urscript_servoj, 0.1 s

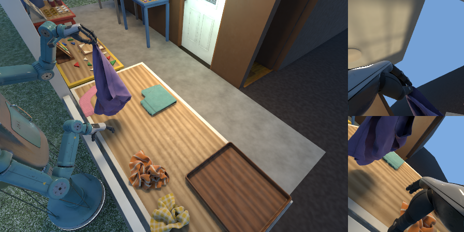R joints 17 21 -37 121 3 -90 44, 415 -125 1043, 1 4 -100, 100 -1 1, 96, tips 15 -12 123, 21 106 124, 4 106 125. L joints 63 16 -15 101 50 -64 0, 580 90 1487, 60 -51 -62, -48 39 -78, 0, tips 17 -43 123, 21 -56 126, 5 -53 124. Torso joints 501. Base. Camera 368 -845 1970, 41 49 -77, 80 -60 4
servoj([0.2943, 0.3630, -0.6490, 2.1039, 0.0527, -1.5673, 0.7607]) # right
rq_move(0) # right
set_thumb([0.015, -0.012, 0.123]) # right
set_index([0.021, 0.106, 0.124]) # right
set_middle([0.004, 0.106, 0.125]) # right
servoj([1.0977, 0.2756, -0.2547, 1.7642, 0.8755, -1.1221, 0.0040]) # left
rq_move(255) # left
set_thumb([0.017, -0.043, 0.123]) # left
set_index([0.021, -0.056, 0.126]) # left
set_middle([0.005, -0.053, 0.124]) # left
set_torso([0.501])
set_base([0.000, 0.000, 0.0000])

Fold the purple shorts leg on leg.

servoj([0.2110, 0.3821, -0.5903, 2.1318, 0.0619, -1.4482, 0.8273]) # right
servoj([1.0675, 0.2671, -0.2420, 1.7794, 0.8673, -1.1352, -0.0116]) # left
set_thumb([0.020, -0.074, 0.105]) # left
set_index([0.019, -0.029, 0.112]) # left
set_middle([0.005, -0.043, 0.119]) # left
set_torso([0.502])
set_base([0.000, 0.000, -0.0003])
